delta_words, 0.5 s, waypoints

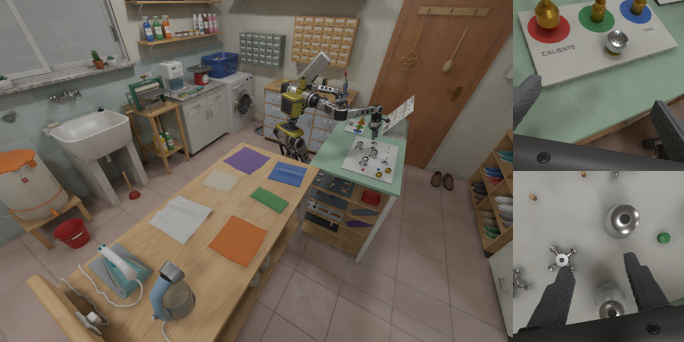R 898 806 1419, 16 96 -23, -68 -7 -73, 51. L 872 845 2015, 34 63 -70, -90 0 -43, 110. Base. Camera 1797, 0 63 78, 100 -1 0

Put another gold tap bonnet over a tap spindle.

R left 49 down 9 near 188 tipnear 3 cw 19 tipright 5 open 5 L right 0 B500500500
